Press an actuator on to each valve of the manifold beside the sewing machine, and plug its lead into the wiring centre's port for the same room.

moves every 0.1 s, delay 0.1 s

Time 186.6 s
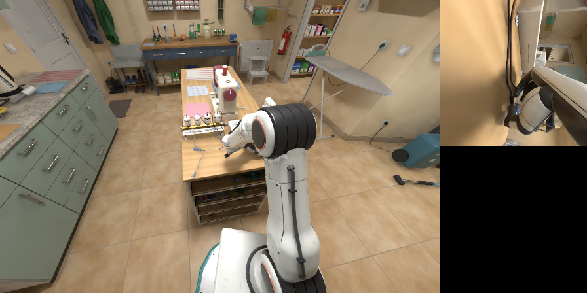C547 R569668400579560487516500599011t524543655i525590656m509561605r486557594l470555585e532549307

R501500499
R501501499
R501501499
R501501499
R501499499t501500500
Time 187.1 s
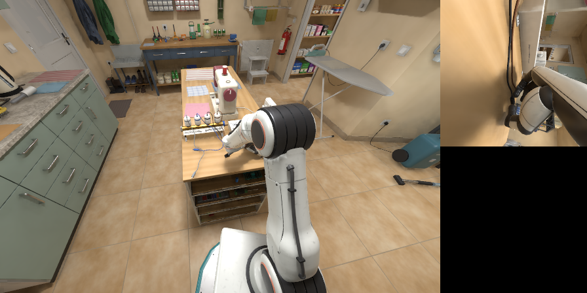C547 R569669400579560488516500599011t524543655i525590656m509561605r486557594l470555585e532549307

hold
hold
hold
hold
hold
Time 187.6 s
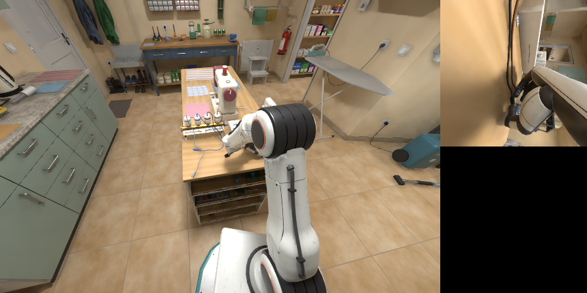C547 R569669400579560488516500599011t524543655i525590656m509561605r486557594l470555585e532549307

R500499499t500505500i500495500
R498499498
R497499499i500495500
Rt501503500i501495500
R500499499t500502500i500495500
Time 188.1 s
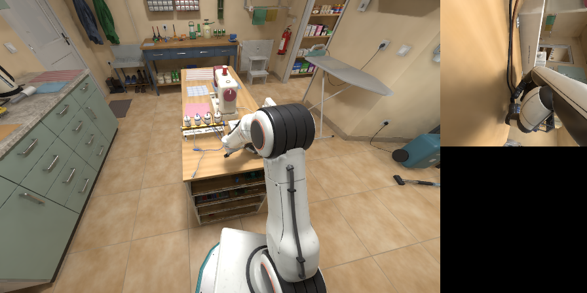C547 R568669400579560488516500599004t524548655i525586657m509561605r486557594l470555585e531549307

Rt500503500i501495500
Rt500503500i501495500
Rt500504500i501494500
Rt500501499i500498499
Rt501504498i501495497m500501498r500500497l500501498
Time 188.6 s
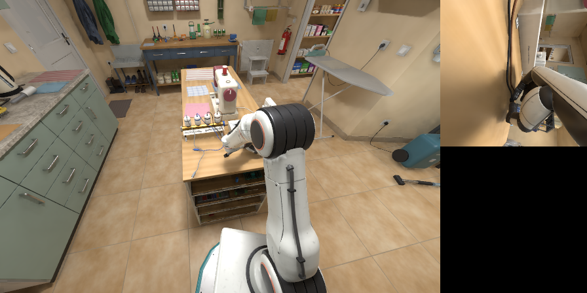C547 R568669400579560488516500599000t524551656i526580658m509561605r486557594l470555585e531549307

Rt501505498i501494497m500500495r500500496l501501496
Rt501504498i501496498r500500496
Ri500496498m500500495r500500496l501501496
Rm500500496r500500496l500501497
Ri501495498m500500496r500501496l500501497
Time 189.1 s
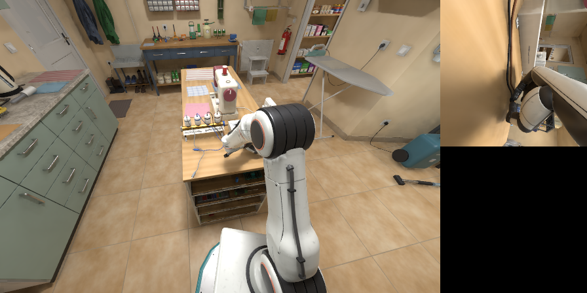C547 R568669400579560488516500599000t524551655i526579657m509562600r486557589l470556580e531549307

Rt500503499i500496499m500500496r500501497l500501497
Rm500501498r500502498
Rm500501500l501500500
Rl500499501
Rt501504499i501496498
